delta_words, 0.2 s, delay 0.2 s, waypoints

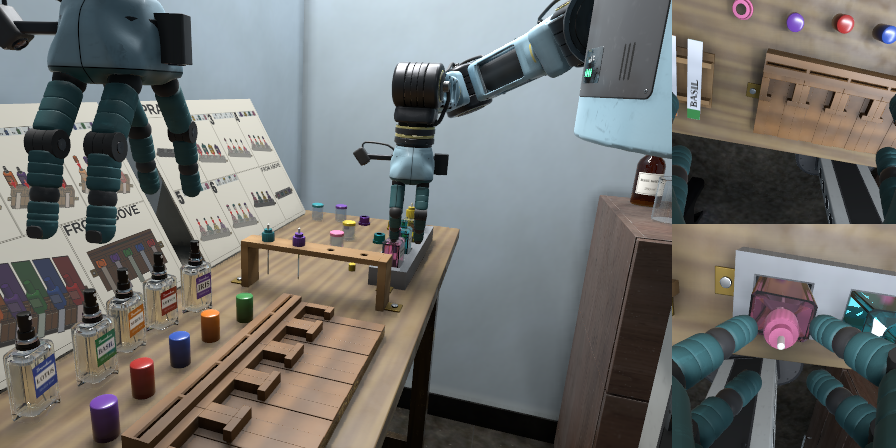R 121 215 757, 0 100 0, 17 0 99, 28, tips 19 -22 131, 19 22 131, -19 22 131, -19 -22 131. L -146 82 350, 0 100 0, 13 0 99, 112, tips 19 66 131, 19 -66 131, -19 -66 131, -19 66 131. Base. Camera 301, 1 27 96, 100 -4 0

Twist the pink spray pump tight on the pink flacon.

R left 6 down 1 away 17 ccw 57 close 1t500500500i500500500m500500500r500500500 L right 0 tipaway 0 B500500500
